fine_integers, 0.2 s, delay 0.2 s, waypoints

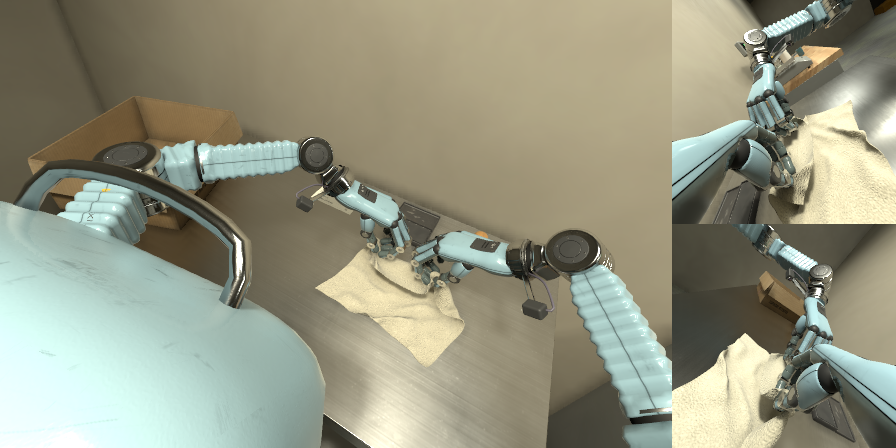R 589 -95 968, 0 0 -100, 17 99 0, 0, tips 17 83 125, 24 98 126, 7 100 127, -11 97 123, -27 100 106. L 601 31 968, 0 0 -100, -29 96 0, 0, tips 17 -82 124, 25 -97 126, 7 -100 126, -11 -96 123, -27 -98 106. Camera 135 -91 1462, 66 33 -68, 51 -85 9
58949,-9515,96820,-2713,-31248,-30,28,1663,8253,12451,2443,9824,12612,663,10039,12673,-1090,9716,12261,-2729,10012,10588,60125,3078,96817,4674,-31018,0,3,1659,-8170,12422,2465,-9673,12644,664,-9972,12639,-1102,-9572,12267,-2748,-9846,10628

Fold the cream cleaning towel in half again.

62482,-9821,94448,-2758,-31305,7,20,1679,8403,12393,2425,9700,12582,661,10003,12660,-1093,9781,12270,-2722,10064,10581,63706,2798,94527,4742,-31084,7,16,1685,-8253,12397,2403,-9568,12620,661,-9895,12625,-1103,-9563,12270,-2802,-9990,10619
